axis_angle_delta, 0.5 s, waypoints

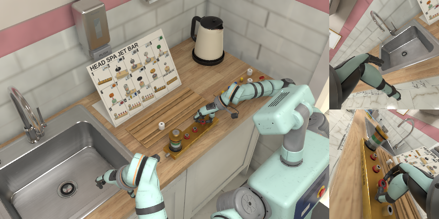R 487 -54 35, 12 15 -98, 61 77 19, 12, tips 14 20 90, 15 53 91, 5 37 58. L 356 478 272, 0 1 -100, -91 -42 -1, 81, tips 13 10 103, 18 -89 104, 3 -90 105. Base. Camera -89 690 1118, 50 -46 -73, -68 -73 -1

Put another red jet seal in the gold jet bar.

right position: -0.1 -0.2 -1.2; rotation: -0.79 0.61 0.00 11.0; gripper: 1.1; thumb: 0.0 0.1 0.0; index: 0.0 -0.2 -0.1; middle: 0.0 0.0 0.0
left position: 0.0 0.0 0.0
base: 0.0 0.0 0.0
